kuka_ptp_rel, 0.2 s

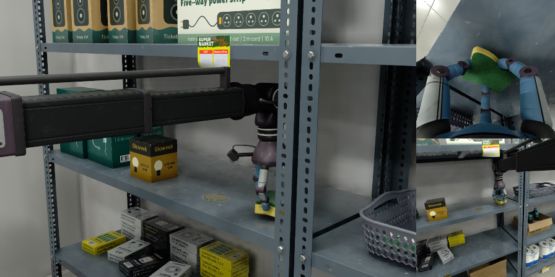R joints -38 212 212 -3 -89 -24, 741 526 38, 4 -2 -100, 47 88 0, 52, tips 0 -34 148, 29 17 148, -30 17 148. Torso joints 709. Camera 630 -589 417, -4 98 -20, 100 4 0

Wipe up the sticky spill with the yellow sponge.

PTP_REL {A1 -1.25, A2 -4.3, A3 -4.4, A4 -0.13, A5 -0.17, A6 4.90}
GRIP(36.9)
